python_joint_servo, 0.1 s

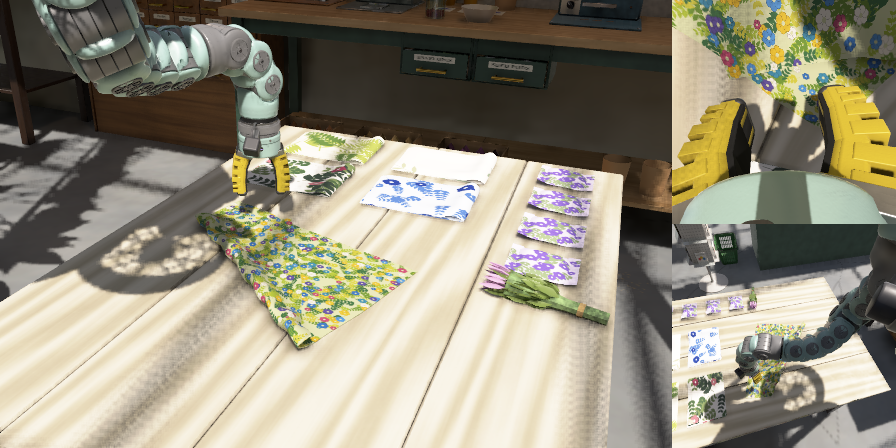R joints 1 6 -30 15 -55 -31 -50, 531 236 64, 0 1 -100, -96 27 0, 46. Torso joints 698. Camera 233 -797 513, 35 83 -44, 92 -39 2
arm.servo_j([0.024, 0.111, -0.526, 0.260, -0.952, -0.535, -0.868])
arm.gripper.move(0.046)
torso.move(0.698)

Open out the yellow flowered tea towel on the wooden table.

arm.servo_j([0.078, 0.108, -0.496, 0.265, -0.909, -0.525, -0.950])
arm.gripper.move(0.045)
